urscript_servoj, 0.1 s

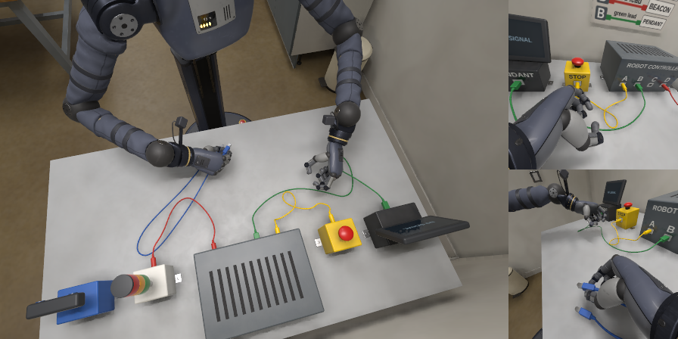R joints -11 41 -10 121 77 -58 6, 349 -130 61, -31 62 -72, 90 44 0, 2, tips 16 34 124, 16 58 126, 6 44 67, -10 40 60, -21 40 54. L joints 43 35 -59 89 67 -35 41, 582 39 76, -12 -69 -72, -98 17 0, 14, tips 17 -27 106, 17 -68 108, 6 -44 74, -10 -40 66, -21 -40 59. Torso joints 781. Base. Camera 710 -274 826, -31 23 -92, 55 84 2
servoj([-0.1997, 0.7117, -0.1789, 2.1135, 1.3472, -1.0068, 0.1104]) # right
rq_move(250) # right
set_thumb([0.016, 0.034, 0.124]) # right
set_index([0.016, 0.058, 0.126]) # right
set_middle([0.006, 0.044, 0.067]) # right
set_ring([-0.010, 0.040, 0.060]) # right
set_little([-0.021, 0.040, 0.054]) # right
servoj([0.7490, 0.6164, -1.0249, 1.5486, 1.1693, -0.6070, 0.7219]) # left
rq_move(217) # left
set_thumb([0.017, -0.027, 0.106]) # left
set_index([0.017, -0.068, 0.108]) # left
set_middle([0.006, -0.044, 0.074]) # left
set_ring([-0.010, -0.040, 0.066]) # left
set_little([-0.021, -0.040, 0.059]) # left
set_torso([0.781])
set_base([0.000, 0.000, 0.0000])

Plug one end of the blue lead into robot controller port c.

servoj([-0.1921, 0.7108, -0.1700, 2.1105, 1.3568, -1.0123, 0.1416]) # right
rq_move(254) # right
set_thumb([0.017, 0.040, 0.123]) # right
set_index([0.017, 0.052, 0.124]) # right
set_middle([0.006, 0.044, 0.066]) # right
set_ring([-0.010, 0.041, 0.060]) # right
rq_move(218) # left
set_middle([0.006, -0.043, 0.074]) # left
set_ring([-0.010, -0.040, 0.067]) # left
set_base([0.000, 0.000, 0.0001])
